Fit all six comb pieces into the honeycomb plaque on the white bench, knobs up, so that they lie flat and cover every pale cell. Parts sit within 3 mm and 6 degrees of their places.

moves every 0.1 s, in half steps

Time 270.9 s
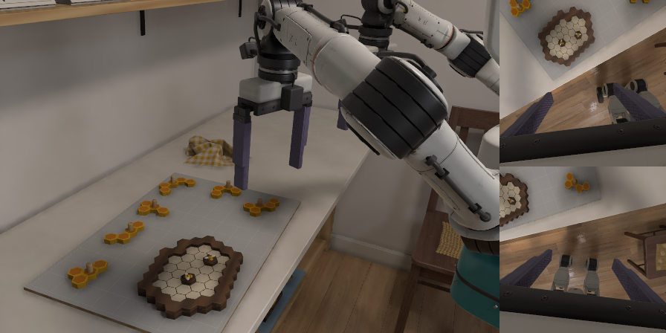C524 R569581504499600500571500570128e634544528 L515586437500600500572500570128e541532367

hold
B502500494
B505500480
B510500462
L500500504 B514499449
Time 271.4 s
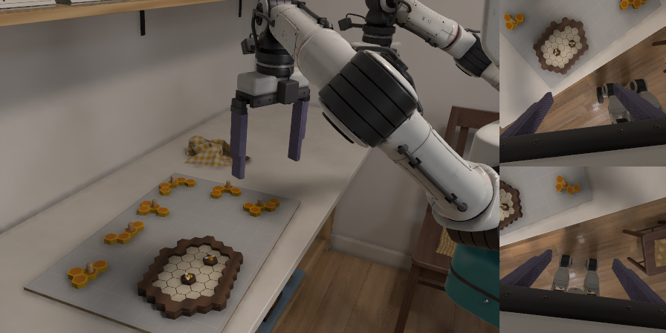C524 R574581512499600500577500564128e639544530 L514586450500600500577500564128e536532375

R502500504 B515499444
L501500503 B514499448
R501500498 B511500459
B506500477
L499500497 B504500494
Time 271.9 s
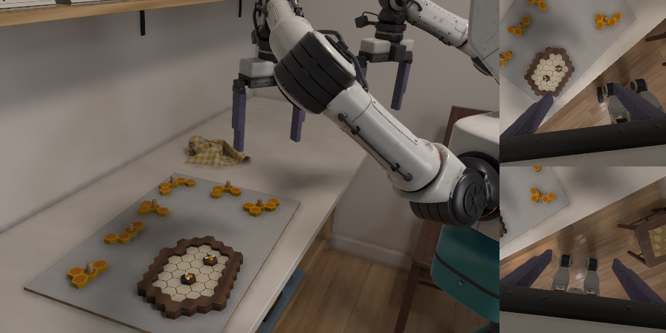C524 R584582528499600500586501552128e652544536 L515586475500600499586501552128e525531401

R498498496 L499500495 B512500500
B526500499
L497504505 B540500497
B550500496
B556500495
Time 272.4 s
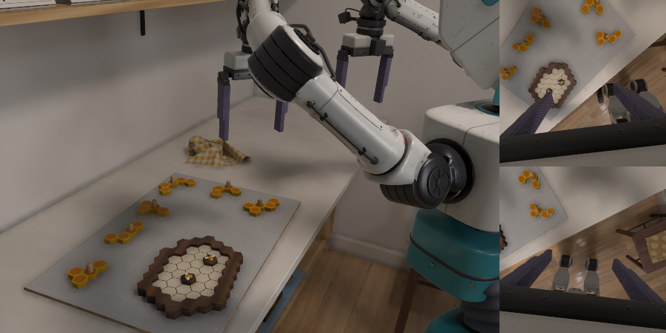C524 R574581544499600500586500551128e644544549 L506586492500600500586500551128e516532415

B560499495
B560499495
B556500496
B548500496
B539500497
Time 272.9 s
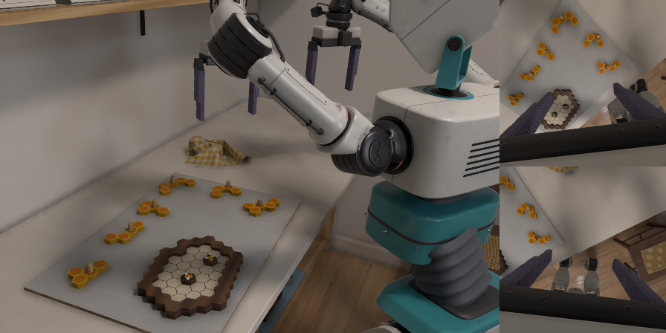C524 R560582572500600500587500550128e630544576 L491587521500600500587500550128e500532444

B527500498
B513500499
hold
hold
hold
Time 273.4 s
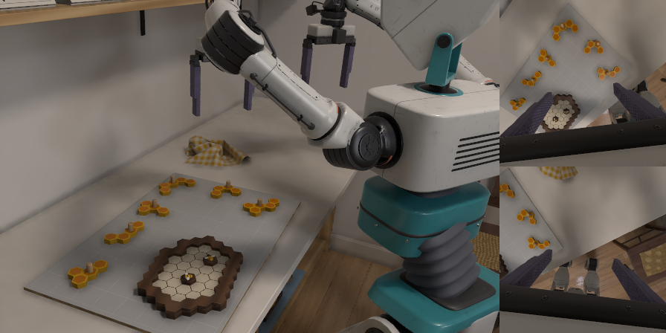C524 R559581576499600500587500549128e627544582 L489586525500600500587500549128e496532451

hold
hold
hold
L501506505500500500460
L502520517500502500460
L503546539500504500460
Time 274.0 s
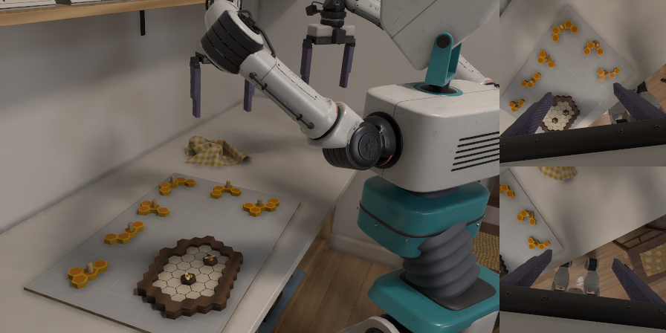C524 R558581576499600500587500549128e627544582 L489588527500600500587500549128e496532453

L506570557500506500500
L511590569500508500460
L511600573502508501460
L510606571503508499461e485528570
L511608564503508499500e477544568
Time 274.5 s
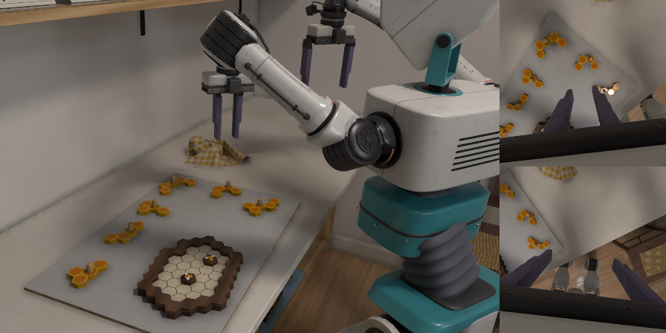C524 R558581576499600500587500549128e627544582 L491610543500600499590501543040e493535471

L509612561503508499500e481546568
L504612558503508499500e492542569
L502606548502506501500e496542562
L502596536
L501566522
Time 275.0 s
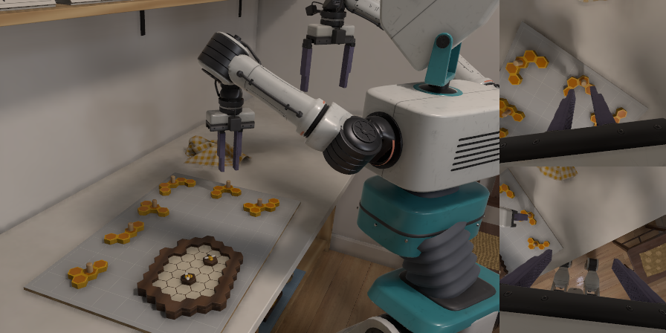C524 R558581576499600500587500549128e627544582 L493643558500600498593500537032e491547489

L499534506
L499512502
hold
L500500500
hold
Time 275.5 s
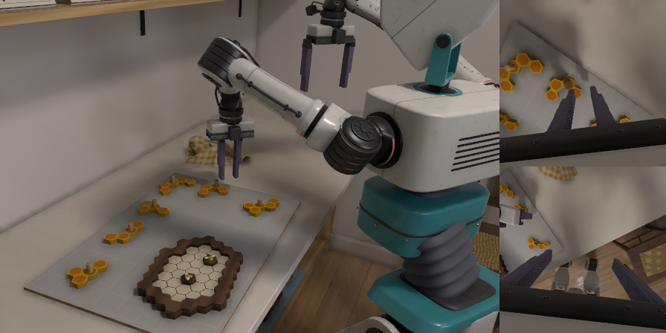C524 R558581576499600500587500549128e627544582 L493647559500600499593500537032e491549491

hold
hold
L499494502
L495488501
L474486501500502500500
L452490502
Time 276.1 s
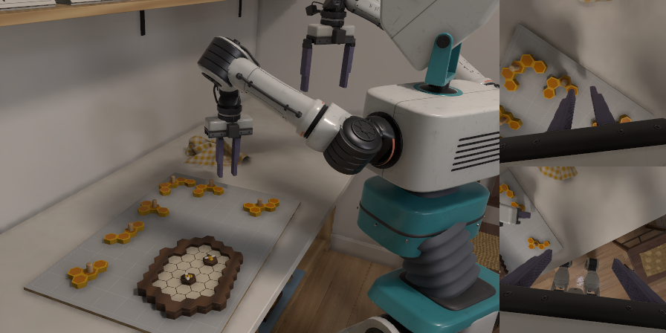C524 R558581576499600500587500549128e627544582 L491645560500600500593500537032e490549490

L445502503
L451512501
L469514501502500501500
L490512501
hold
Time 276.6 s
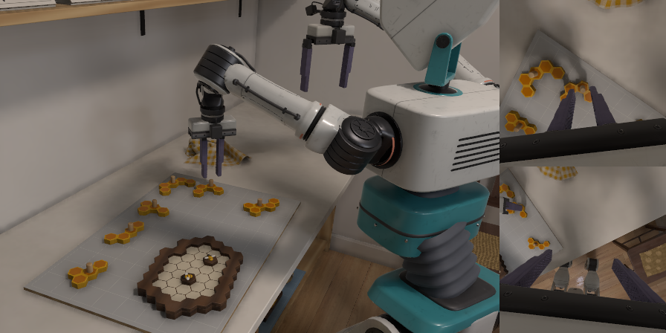C524 R558581576499600500587500549128e627544582 L481647560500600500593500537032e489552490

hold
hold
L500508500
L497518501
L497524501
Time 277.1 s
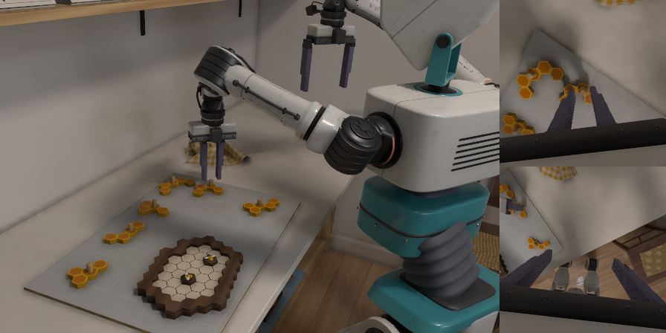C524 R558581576499600500587500549128e627544582 L480650560500600500593500537032e489553491

L498524499500500500475
L500520500
L500512500
L500506500
hold
L500502500500500500494
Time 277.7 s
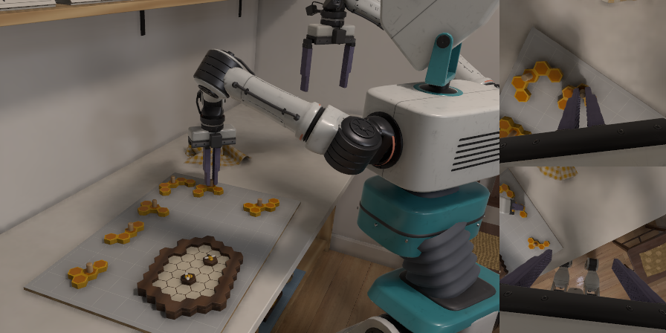C524 R558581576499600500587500549128e627544582 L480654560500600500593500536012e488555492

L500502500500500500494
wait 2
L499492497
L500480493500502500500
L504458472500508500500
L510446443500516500500
L508456410500524500500
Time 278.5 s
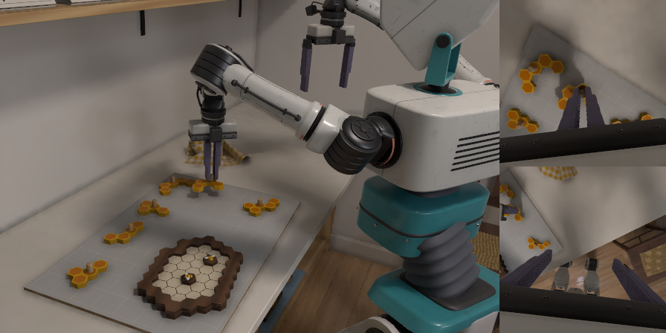C524 R558581577499600500587500549128e627544583 L481647556499600501595500532012e487550483

L508478387498530499500
L509492380497534498500
L512498380496536500500
L512502380497534501500
L511502382498534499500
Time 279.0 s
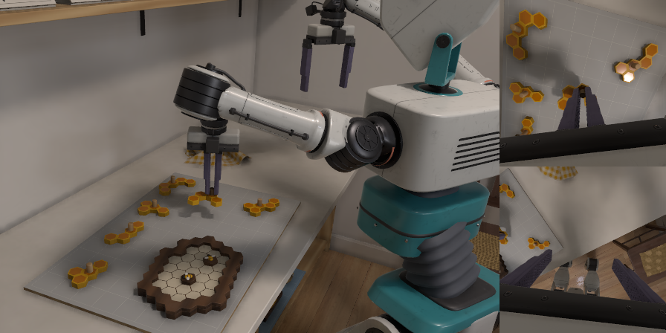C524 R558581576499600500587501549128e627544583 L484642522499600501600501499012e484556447

L511502393497530498500
L510502407496526500500
L510502411496526500500e536662431
L512502396496530500500e559634430
L510502376495532501500e578592421
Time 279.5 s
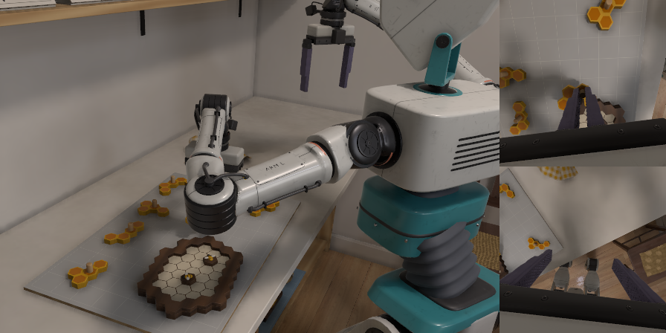C524 R558581577499600500587501549128e627544583 L487643495500600502596500471012e493597421

L512502373495534501500e588554417
L512502375496534500500e596530419
L511502377496534500500e604516421
L510506383496532500500e605506431
L508510407496526500500e587508454
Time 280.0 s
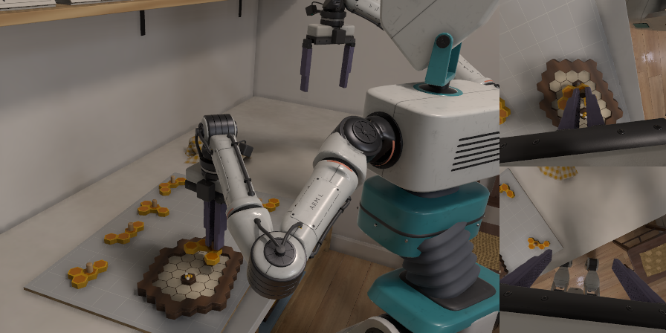C524 R558581576499600500587501549128e627544583 L491643462500600502582501443012e521608400

L506514439497516501500e561508475
L504512470497508501500
L501508491
L498504499
hold
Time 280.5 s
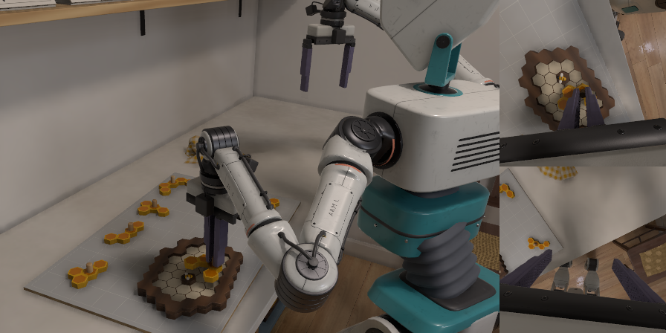C524 R558581576499600500587500549128e627544582 L492646454500600500577500436012e530609396

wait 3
L502502501
L503506502
L502510504
L502510504
L502510501
